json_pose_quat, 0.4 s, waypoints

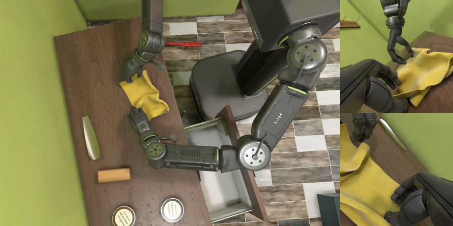R 562 24 813, 0 0 -100, 97 25 0, 22, tips 13 22 105, 17 56 105, 4 57 105, -10 57 102, -23 59 91. L 573 186 823, 9 -43 -90, -19 88 -44, 26, tips 13 -22 104, 18 -60 105, 4 -61 105, -10 -58 102, -23 -60 92. Camera 528 391 1719, -7 -21 -98, -96 27 1
{"right": {"position": [0.562, 0.024, 0.813], "rotation": [0.001, 0.614, 0.790, 0.001], "gripper": 0.022, "thumb": [0.013, 0.022, 0.105], "index": [0.017, 0.056, 0.105], "middle": [0.004, 0.057, 0.105], "ring": [-0.010, 0.057, 0.102], "little": [-0.023, 0.059, 0.091]}, "left": {"position": [0.573, 0.186, 0.823], "rotation": [0.022, -0.103, 0.969, -0.223], "gripper": 0.026, "thumb": [0.013, -0.022, 0.104], "index": [0.018, -0.060, 0.105], "middle": [0.004, -0.061, 0.105], "ring": [-0.010, -0.058, 0.102], "little": [-0.023, -0.060, 0.092]}}

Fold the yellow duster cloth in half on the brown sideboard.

{"right": {"position": [0.562, 0.023, 0.810], "rotation": [0.001, 0.614, 0.789, 0.000], "gripper": 0.024, "thumb": [0.012, 0.021, 0.105], "index": [0.018, 0.057, 0.106], "middle": [0.003, 0.059, 0.106], "little": [-0.023, 0.060, 0.092]}, "left": {"position": [0.571, 0.191, 0.821], "rotation": [0.022, -0.103, 0.969, -0.224], "gripper": 0.018, "thumb": [0.012, -0.026, 0.105], "index": [0.018, -0.055, 0.105], "middle": [0.004, -0.056, 0.105], "ring": [-0.010, -0.053, 0.102], "little": [-0.023, -0.054, 0.092]}}
